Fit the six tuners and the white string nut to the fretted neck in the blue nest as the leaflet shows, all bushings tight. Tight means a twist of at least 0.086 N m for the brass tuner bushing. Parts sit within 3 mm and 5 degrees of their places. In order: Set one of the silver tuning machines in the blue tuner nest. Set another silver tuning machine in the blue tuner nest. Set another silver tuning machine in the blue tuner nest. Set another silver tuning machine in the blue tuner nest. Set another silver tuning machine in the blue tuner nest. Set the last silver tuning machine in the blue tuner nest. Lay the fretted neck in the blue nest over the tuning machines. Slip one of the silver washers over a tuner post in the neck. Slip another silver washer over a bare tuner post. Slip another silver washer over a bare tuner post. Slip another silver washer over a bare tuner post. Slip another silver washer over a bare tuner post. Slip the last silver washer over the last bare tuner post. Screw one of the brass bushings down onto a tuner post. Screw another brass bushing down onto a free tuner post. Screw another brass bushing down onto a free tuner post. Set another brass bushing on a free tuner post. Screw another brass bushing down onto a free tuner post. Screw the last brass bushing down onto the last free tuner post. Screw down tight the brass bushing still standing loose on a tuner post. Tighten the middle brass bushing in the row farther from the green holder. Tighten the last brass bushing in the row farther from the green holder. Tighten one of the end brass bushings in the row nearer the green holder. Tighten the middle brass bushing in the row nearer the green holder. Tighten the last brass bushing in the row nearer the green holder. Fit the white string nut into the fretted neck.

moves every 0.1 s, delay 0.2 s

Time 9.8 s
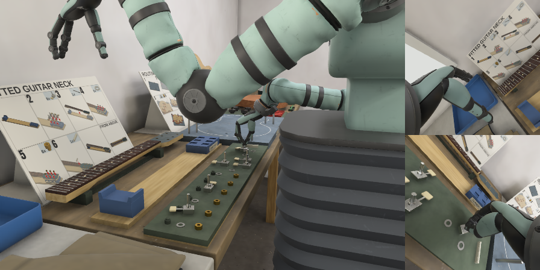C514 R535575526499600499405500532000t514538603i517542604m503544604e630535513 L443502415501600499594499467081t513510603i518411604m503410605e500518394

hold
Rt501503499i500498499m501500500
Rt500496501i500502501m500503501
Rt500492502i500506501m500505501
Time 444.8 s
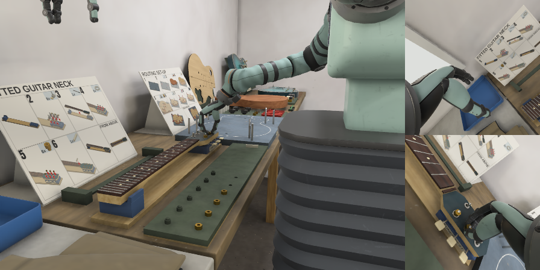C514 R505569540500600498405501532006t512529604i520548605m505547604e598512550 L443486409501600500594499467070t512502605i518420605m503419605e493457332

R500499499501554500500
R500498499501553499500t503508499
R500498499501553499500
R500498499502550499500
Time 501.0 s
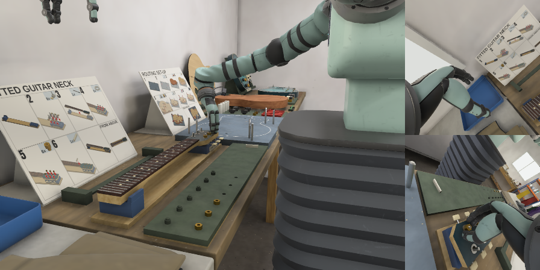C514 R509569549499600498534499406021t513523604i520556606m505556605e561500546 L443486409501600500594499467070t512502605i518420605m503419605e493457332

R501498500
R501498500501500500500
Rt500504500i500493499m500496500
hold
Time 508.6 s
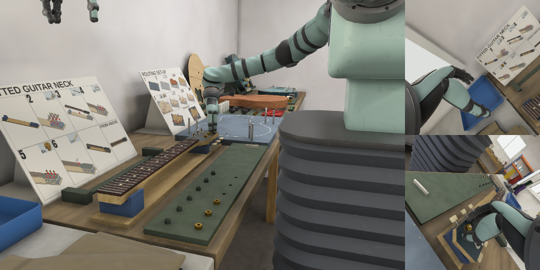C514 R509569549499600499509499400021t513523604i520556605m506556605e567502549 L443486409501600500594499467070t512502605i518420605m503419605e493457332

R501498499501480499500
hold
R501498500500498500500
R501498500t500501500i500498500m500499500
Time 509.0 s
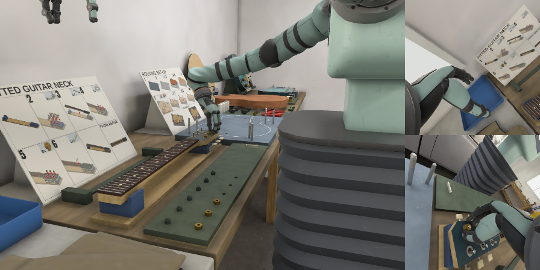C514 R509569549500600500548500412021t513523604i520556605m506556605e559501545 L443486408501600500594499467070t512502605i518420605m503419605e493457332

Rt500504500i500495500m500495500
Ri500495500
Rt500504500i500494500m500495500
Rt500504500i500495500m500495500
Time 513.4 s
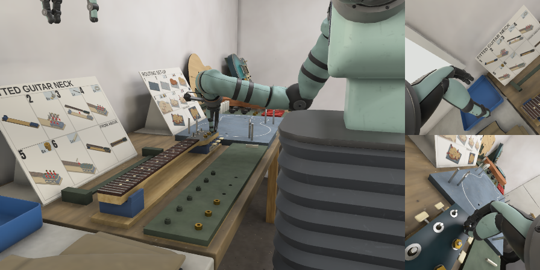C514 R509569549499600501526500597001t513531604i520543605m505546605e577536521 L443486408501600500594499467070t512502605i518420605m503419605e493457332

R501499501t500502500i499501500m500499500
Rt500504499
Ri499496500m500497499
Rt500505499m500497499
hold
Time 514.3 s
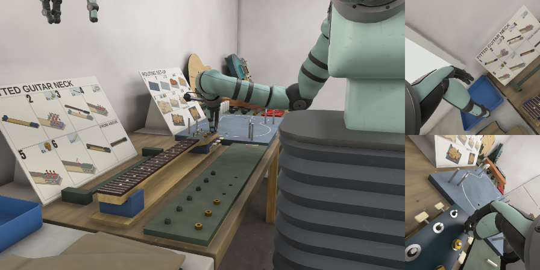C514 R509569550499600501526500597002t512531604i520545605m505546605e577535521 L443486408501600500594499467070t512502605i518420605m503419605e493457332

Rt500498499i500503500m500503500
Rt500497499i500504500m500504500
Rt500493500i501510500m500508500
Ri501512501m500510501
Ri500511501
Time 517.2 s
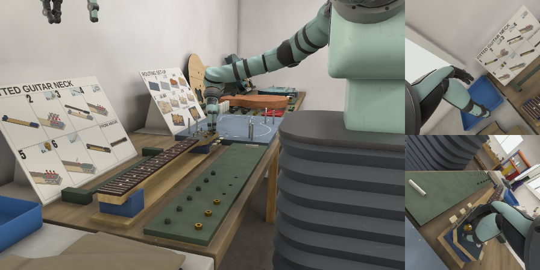C514 R509569549499600499503499400021t513523604i520556605m506556605e568502549 L443486409501600500594499467070t512502605i518420605m503419605e493458332

R500498499501476500500
R501498499501489499500
hold
hold
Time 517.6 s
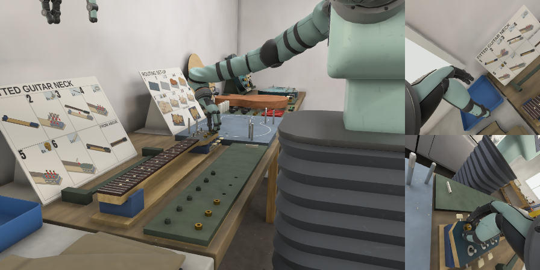C514 R509569549500600500548500412021t513523604i520556605m506556605e559501545 L443486408501600500594499467070t512502605i518420605m503419605e493457332

Rt500504500i500496500m500495500
hold
Ri500496500m499495500
Rt500503500i500495500m499495500
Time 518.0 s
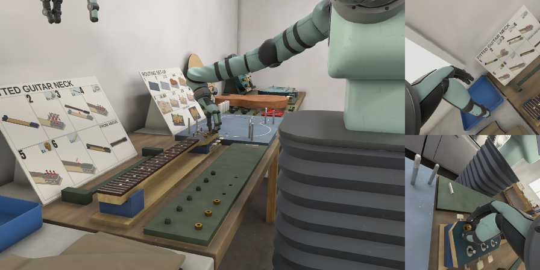C514 R509569549501600500549500413017t513524604i520554605m506554605e559501545 L443486409501600500594499467070t512502605i518420605m503419605e493457332

Rt500503500m500496500
Rt500503500
Rt500501499i499499499m500499499
Rt501506498i499497499m500497498
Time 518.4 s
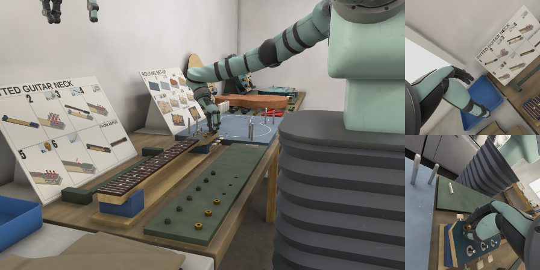C514 R509569549501600500549500413009t513527604i520549605m506549605e559501545 L443486409501600500594499467070t512502605i518420605m503419605e493457332

Rt501511496i499495498m499495497
Rt501512496i499494498
Rm500495498
Rm500495498
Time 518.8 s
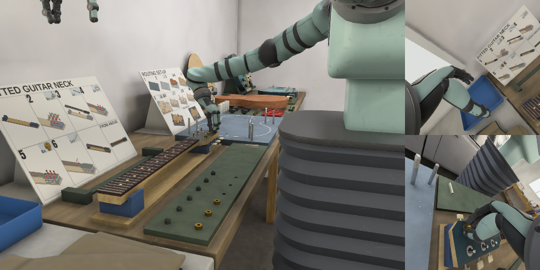C514 R509569549501600500549500413007t512529604i520549605m505548604e559501545 L443486409501600500594499467070t512502605i518420605m503419605e493457332

Rt502511497
hold
Rt502507498i499496499m500497499
hold
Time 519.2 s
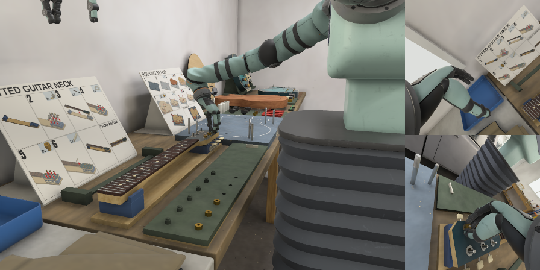C514 R509569549501600500549500413007t512529604i520549605m505548605e559501545 L443486409501600500594499467070t512502605i518420605m503419605e493457332

hold
R502498498t502507498
hold
hold
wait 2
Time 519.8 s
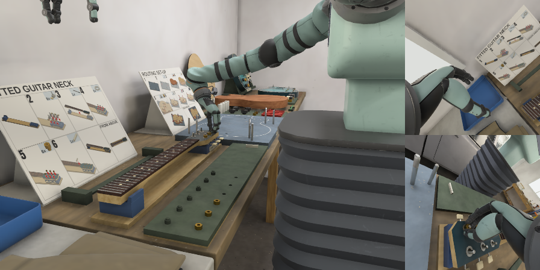C514 R509569549501600500549500413008t512528604i520549605m505548605e559501545 L443486409501600500594499467070t512502605i518420605m503419605e493457332

R502498499500512500500
R502498499500525500500
R501498499500537501500t503510497m499496498
R502498499500546501500t503512496i499495498e538499516
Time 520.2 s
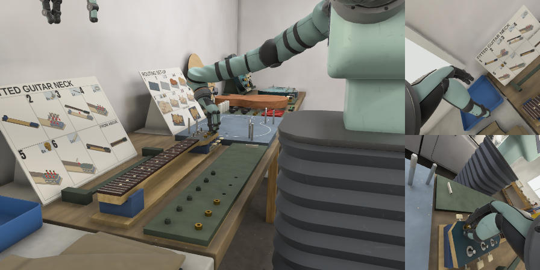C514 R509569549501600500537500407008t512528604i520548605m505548605e563502547 L443486409501600500594499467070t512502605i518420605m503419605e493457332

R502498500499550501500e543497516
R502498500499551501500t503513496i499494498m500496498
R501498499500550500500
R501498499500550501500
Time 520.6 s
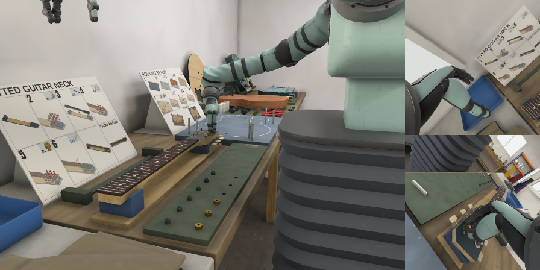C514 R509569549501600500469500405007t512529604i520548605m505547604e582500554 L443486409501600500594499467070t512502605i518420605m503419605e493457332

R501499499500550501500
R501499499500549501500
R502498498499544501500t501510497m500495498
R501498495499539502500e514506498
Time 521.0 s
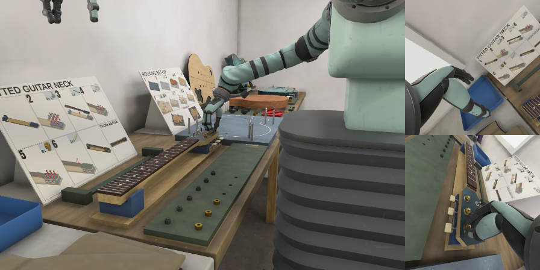C514 R509569549502600501412502453002t513532603i520547605m505547604e595493558 L443486409501600500594499467070t512502605i518420605m503419605e493457332

R500499495499540501500i499493498e518531489
R500499496500546501500m500497500e513541484
R501498497500550501500t503508497i499495498m500497499e503543481
R500498498501551501500
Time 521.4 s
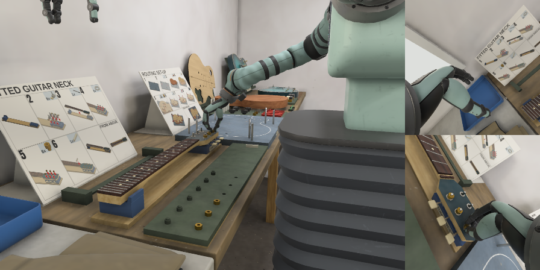C514 R509569550501600499401501515000t511534603i520547605m505544603e601502554 L443486409501600500594499467070t512502605i518420605m503419605e493457332

R499498498501551501500t503505498m500498499
R498498498501551500500t503504499m500499500
R499499499501551500500i499495499
R499499499501551500500
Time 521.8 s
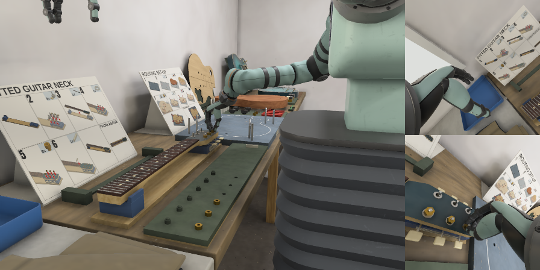C514 R509569550499600499440500580000t511536602i520547605m505542603e595520544 L443486408501600500594499467070t512502605i518420605m503419605e493458332

R499500499501547500500t503503500m500501501
R499500499501538500500t502502500i499498499m500502501
R500500499501527499500t502500500
R500501499501513499500t502498500i499499499m500503501
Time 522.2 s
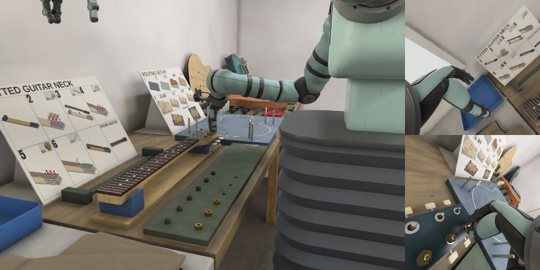C514 R509568550499600499508501600000t511535603i520545605m505542603e580535524 L443486408501600500594499467070t512502605i518420605m503419605e493458332

Rt502497501i500499500
Rm501503502
Rt502500500i500498499m501501501
Rm500502501
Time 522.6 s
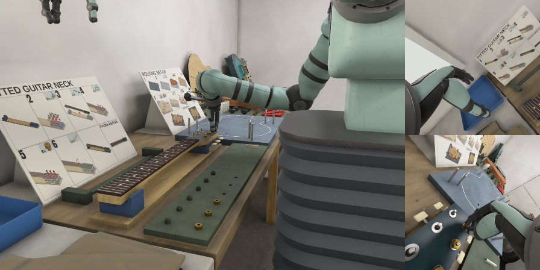C514 R509569549500600500525500597000t511535603i520546605m505543603e577536520 L443486408501600500594499467070t512502605i518420605m503419605e493457332

Rt502496501i500502500m500506502
Rt501490502i500508501m500511502
Rt501487502i500510500m501513502
Rt501488502m501514502
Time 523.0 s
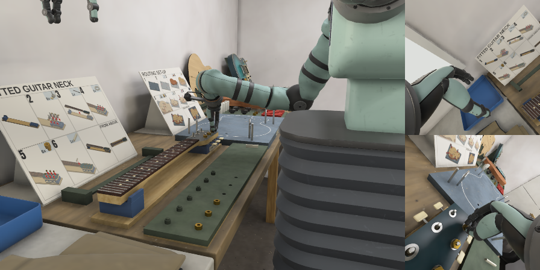C514 R509569549500600501525499597001t512533603i520549605m505544603e576536520 L443486408501600500594499467070t512502605i518420605m503419605e493458332

Rm501511501
Rt500498500i500502500m500503500
hold
hold
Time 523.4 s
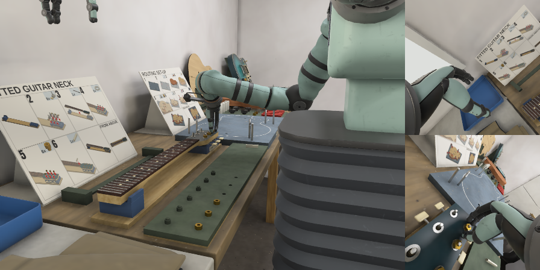C514 R509569550500600501525500597024t512521605i520556605m506559605e577536520 L443486409501600500594499467070t512502605i518420605m503419605e493457332

hold
Rm500499500
hold
hold
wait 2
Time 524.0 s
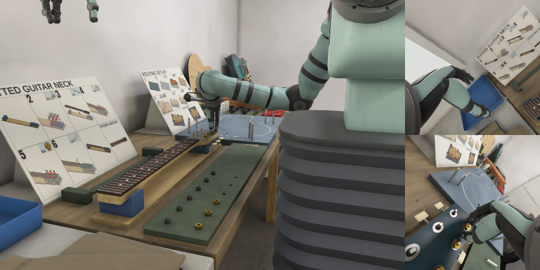C514 R509569550500600501525500597022t512522604i520557605m506557605e577536520 L443486408501600500594499467070t512502605i518420605m503419605e493457332

R501498500
hold
R500499501
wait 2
R501497499
R501495499e499502495
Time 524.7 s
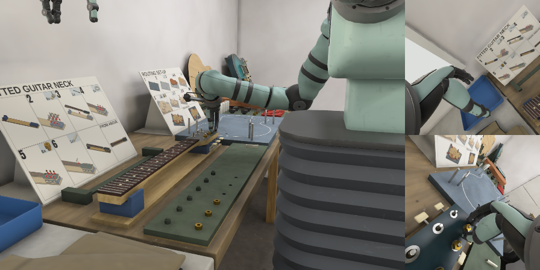C514 R509569550500600501525500597022t512522604i520557605m506557605e576536520 L443486408501600500594499467070t512502605i518420605m503419605e493457332

R502492500500499500500e498502493
R502490499500497500500e499502495
R501489496500494500500
R501489493500490500500
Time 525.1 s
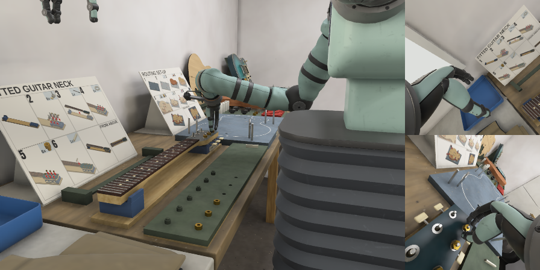C514 R509567550500600500524500597022t512522604i520557605m506557605e576537518 L443486408501600500594499467070t512502605i518420605m503419605e493457332

R500491485500487500500
R500494477500484500500m500501500
R501496471500483500500
R501497468500483500500e512501503
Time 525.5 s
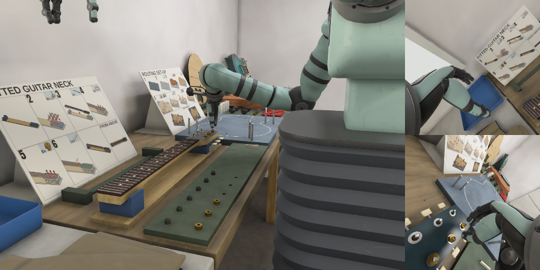C514 R509563544500600500507500600022t512522604i520557605m506557605e580538518 L443486408501600500594499467070t512502605i518420605m503419605e493457332

R501498467499482500500
R501499467499482500500
R501499467499483500500
R500498467499483500500e504498505
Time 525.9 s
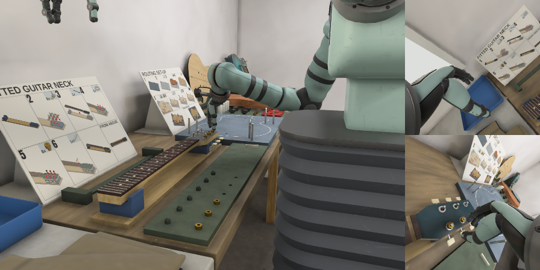C514 R508562530499600501480499598023t512522604i520557605m506558605e585539519 L443486408501600500594499467070t512502605i518420605m503419605e493457332

R500498467500482500500e502497508
R500498466500482500500t500499500i500501500e501497506
R500498466499482500500e499498504
R500498467499482500500e498497505
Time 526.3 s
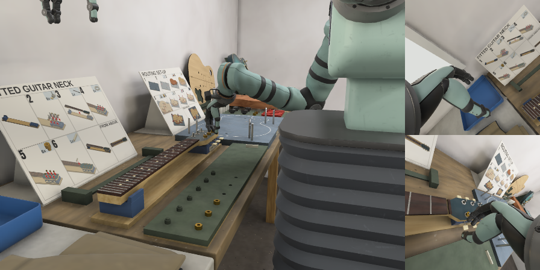C514 R508562513499600501451499587023t512522604i520557605m506558605e586538521 L443486408501600500594499467070t512502605i518420605m503419605e493457332

R501499467499483500500e496497505
R501498467499483500500
R500498467499482500500
R500499467499482500500
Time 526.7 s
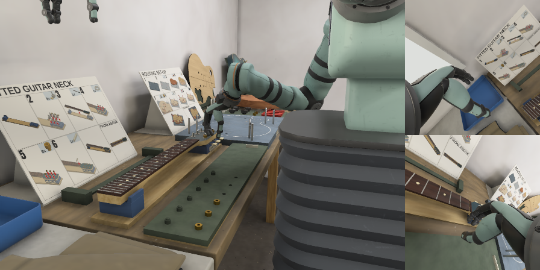C514 R508562500499600501432499573024t512521604i520558605m506558605e584537522 L443486408501600500594499467070t512502605i518420605m503419605e493457332

R500500468499482500500
R500501468499482500500e487494506
R500502469499482500500e486493505
R500502469499482500500e486494503
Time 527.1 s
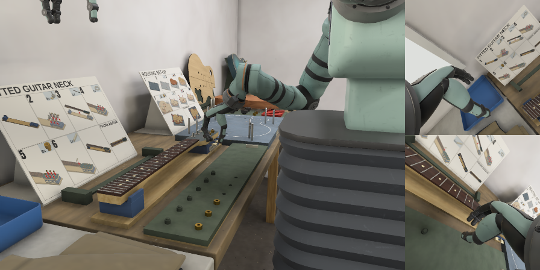C514 R508562485500600500414500551024t512521604i520558605m506558605e580535523 L443486408501600500594499467070t512502605i518420605m503419605e493457332

R500503469500482500500e485494502
R500504470500482500500
R500504470499482500500
R500504470499482500500
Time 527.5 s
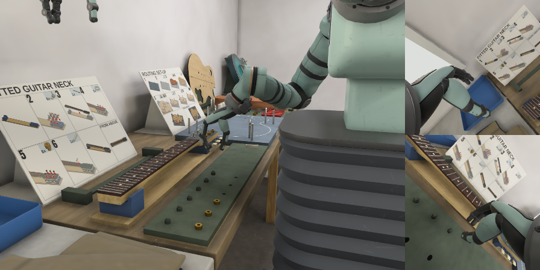C514 R508564471500600501403500526024t512521604i520558605m506558605e574533523 L443486408501600500594499467070t512502605i518420605m503419605e493457332

R501503470499482500500
R501503469499483500500e482493497
R500503470499483500500e480493496
R500503470499482500500e481494494
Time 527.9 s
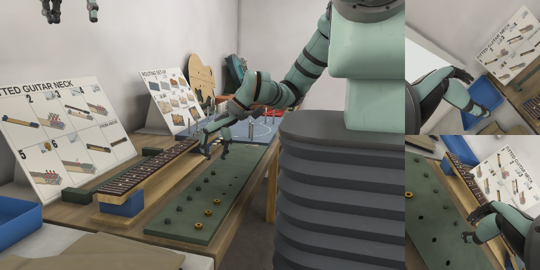C514 R508567457500600500400500499024t512521604i520558605m506558605e567531522 L443486408501600500594499467070t512502605i518420605m503419605e493457332

R500503470499482500500e481494492
R500502469499482500500e480493491
R500503469500482500500e480493489
R500503469499482500500e480492488
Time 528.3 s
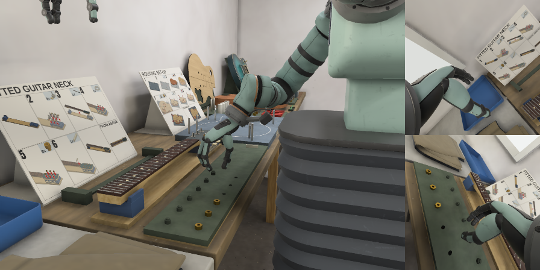C514 R508569443500600500404500471024t512521604i520558605m506558605e558529518 L443486408501600500594499467070t512502605i518420605m503419605e493457332

R499504472499483500500
R500505476499485501500
R501507482499487500500
R501509489500490500500
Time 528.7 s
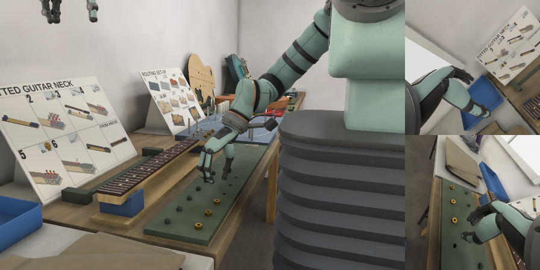C514 R508571429500600500415500447024t512521604i520558605m506558605e551526512 L443486408501600500594499467070t512502605i518420605m503419605e493457332

R501510494500493500500
R500510499499495500500
R500507501
R501503500500499500500
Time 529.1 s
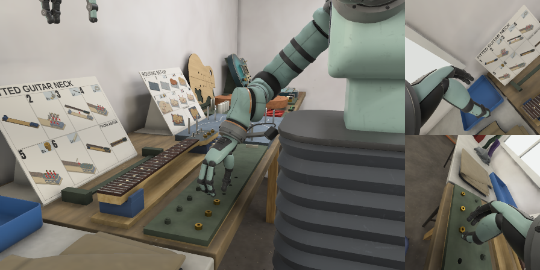C514 R508576425500600500423500436024t512521604i520558605m506558605e549525511 L443486408501600500594499467070t512502605i518420605m503419605e493457332

R501501500500499500500
hold
hold
R501499501t500502500i500498500m500498500
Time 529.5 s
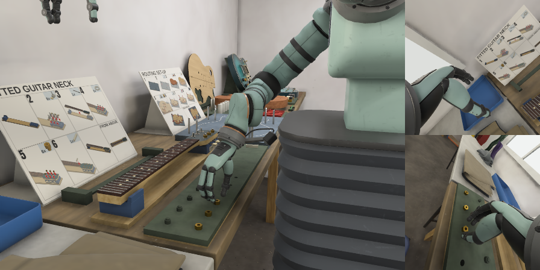C514 R508578425500600499425500434024t512521604i520558605m506558605e549525511 L443486408501600500594499467070t512502605i518420605m503419605e493457332

R501500501t501504500i500499500m500499500
R501501501t501508498i499497499m500497499
R502502501t500501500i500501500m499500500
R502503501t500503499i500499500m500498500
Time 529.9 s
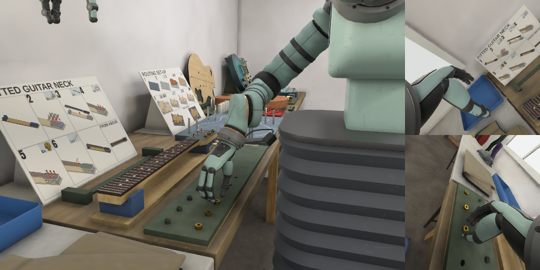C514 R507578425500600499425500434019t513525604i520556605m506556605e549525511 L443486408501600500594499467070t512502605i518420605m503419605e493457332

R501503500t500497501i500500501m500500501
R501502500t500500501i500501500
Rt500504499i500498499m500498499
Rt500499500i500499500m500499500
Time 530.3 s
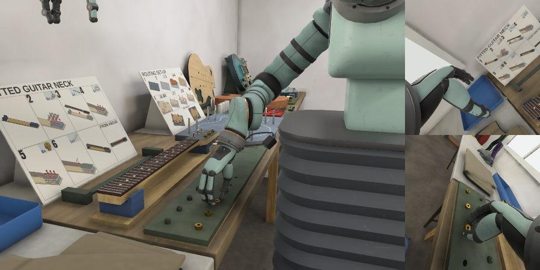C514 R508580425500600499425500434018t513525604i520556605m505556605e549526510 L443486408501600500594499467070t512502605i518420605m503419605e493457332

Rt500502500m500497500
Rt500502501i500498501m500496501
Ri500496500m500495500
Rt500504500i500495500m500495500
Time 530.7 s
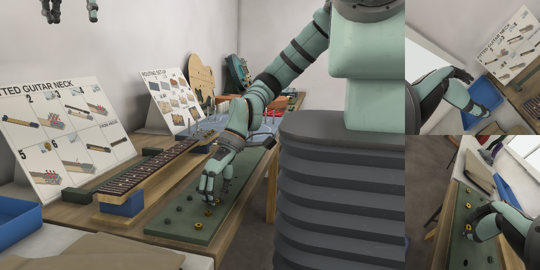C514 R508580425500600499425500434013t513527604i520554605m505552606e549526510 L443486408501600500594499467070t512502605i518420605m503419605e493457332

Rt500501500i500495500
Ri500495500m500500499
Ri500495500m500500499
Ri500494500
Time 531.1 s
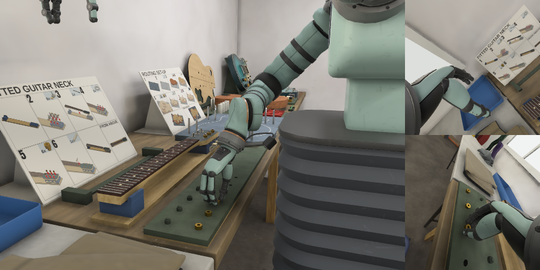C514 R508580425500600499425500434009t513528605i520549606m505550606e549526510 L443486408501600500594499467070t512502605i518420605m503419605e493457332

Rt500505498i499499499m500496499
Rt500509497i499499498m500495498
Rt500508498i499500499m500496499
Ri499498499m500496499
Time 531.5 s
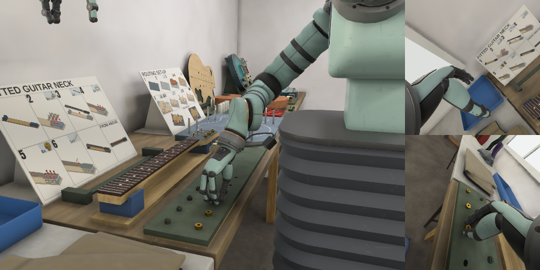C514 R508580425500600499425500434007t513529604i520548605m505550605e549526510 L443486408501600500594499467070t512502605i518420605m503419605e493457332

hold
Rt500507498
Ri500497499m499495498
R501498500
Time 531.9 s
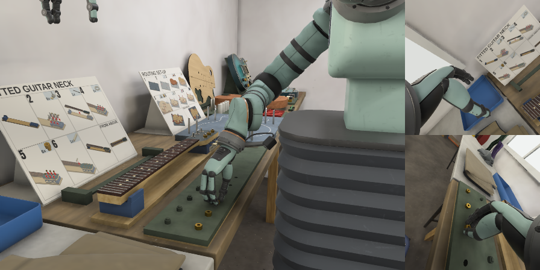C514 R508580425500600499425500434007t513529605i520548605m506550606e549526510 L443486408501600500594499467070t512502605i518420605m503419605e493457332

R501497500
R501495501t500508498
R501494501i499497499m500495498
R501494500
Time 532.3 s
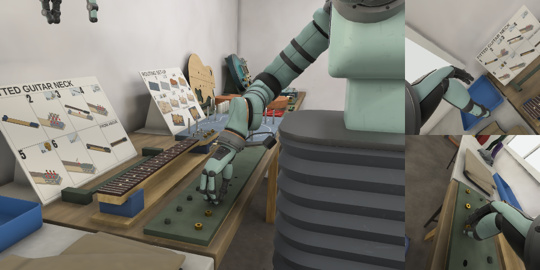C514 R508579425500600499425500434007t513530604i520548605m505550606e549526510 L443486408501600500594499467070t512502605i518420605m503419605e493457332

R501492500
R501491501t500508497
R501491501m500494497
R502491501
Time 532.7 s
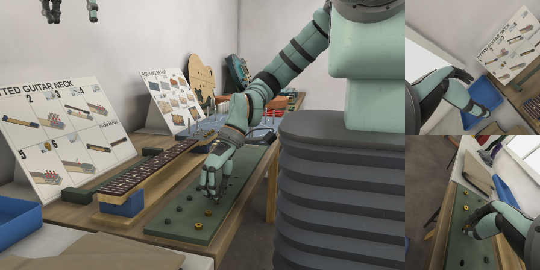C514 R507577425500600499425500434006t513530605i520548605m505550606e549525511 L443486408501600500594499467070t512502605i518420605m503419605e493457332

R502492501
R501495500i499496499
Rt500509497
R501498501
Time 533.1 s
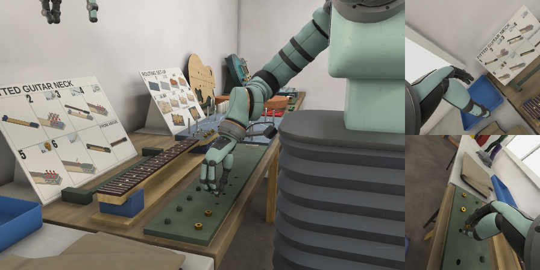C514 R508574425500600499425500434006t513530604i520548605m505549605e548524511 L443486408501600500594499467070t512502605i518420605m503419605e493457332

hold
hold
R501498503
R501497507
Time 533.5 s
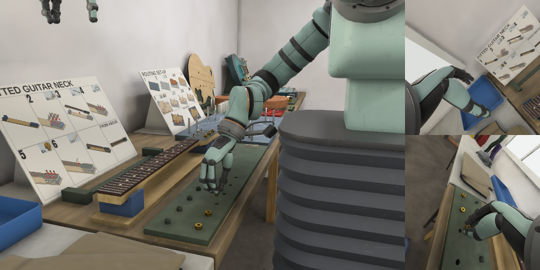C514 R508574425500600499425500434006t513530604i520547605m505549605e548524511 L443486408501600500594499467070t512502605i518420605m503419605e493457332

R501496512500499501500e499493512
R500495517500498501500
R499494524500498500500
R499493530500497500500
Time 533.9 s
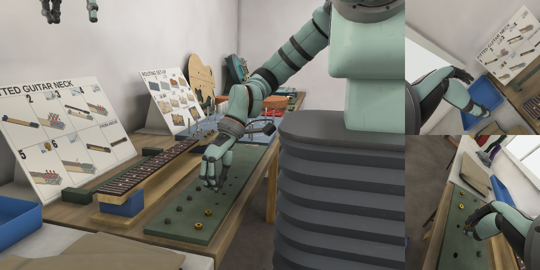C514 R507573430499600499426499433006t513530604i520547605m505549605e548521516 L443486408501600500594499467070t512502605i518420605m503419605e493457332

R499492534499497500500
R499491537500497500500
R499490539500497500500
R499491540500497500500
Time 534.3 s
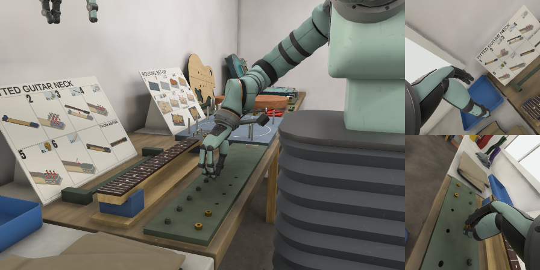C514 R506570444499600499429499430006t513530604i520547605m505549605e551514529 L443486408501600500594499467070t512502605i518420605m503419605e493457332

R498491539500496500500
R498491539500496500500
R498491540500497500500
R498491540500497500500
